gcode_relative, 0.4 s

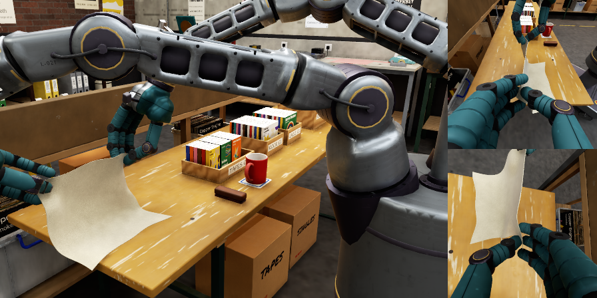R 472 680 174, -5 47 -88, 67 67 32, 0, tips 0 -15 232, 37 2 234, 0 10 236, -37 -1 232. L 280 881 175, 56 -60 -58, -72 -70 3, 0, tips 0 10 230, 37 2 232, 0 -16 238, -37 -3 232. Camera -665 612 580, 92 -19 -33, -20 -98 1

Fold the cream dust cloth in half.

T1 G91 G1 X0.5 Y-0.1 Z-1.5 A0.0 B0.0 C0.0 S0.4
T2 G91 G1 X0.6 Y0.1 Z-1.8 A0.1 B-0.4 C0.0 S0.0
